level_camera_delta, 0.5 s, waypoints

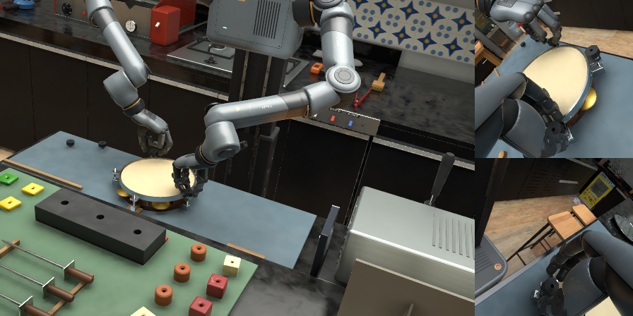R -156 734 1337, 0 100 0, 100 0 1, 31, tips 17 22 124, 26 70 124, 6 71 124, -13 40 66. L -27 737 1140, 1 100 -1, 78 -2 -63, 18, tips 17 -28 123, 25 -61 124, 6 -64 124, -13 -40 58. Base. Camera 815, 7 48 88, 99 -14 0

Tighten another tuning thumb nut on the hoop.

R499500498501367499498t500503500i500498500m500498500r500500499 L500498499502633499485t499492498i500502500m500504499r500499499
